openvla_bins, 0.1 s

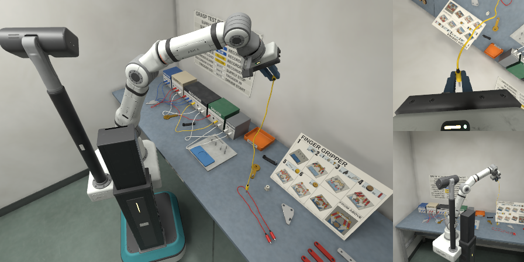R 262 -188 732, 67 39 63, -72 14 68, 13. Base. Camera 1015, 1 -73 -68

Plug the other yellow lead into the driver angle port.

128 128 128 128 128 128 0 128 128 128
